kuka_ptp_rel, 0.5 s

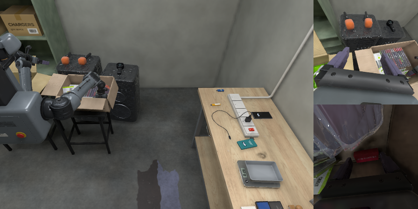R joints 84 18 -135 47 -67 39 -54, 523 -305 761, -36 3 -93, -9 -100 0, 82. L joints 46 -20 13 89 22 -88 128, 722 163 1099, 69 -32 -64, -42 -91 0, 94. Torso joints 396. Base. Camera -716 -718 2021, 71 -4 -71, -4 -100 3

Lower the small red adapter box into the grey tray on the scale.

R: PTP_REL {A1 -2.33, A2 -0.41, A3 2.60, A4 -3.17, A5 -2.03, A6 -1.61, A7 -2.65}
L: PTP_REL {A1 -0.12, A2 -0.07, A3 0.08, A4 0.02, A5 -0.05, A6 0.10, A7 -0.07}
SET_torso({t1 1.2})
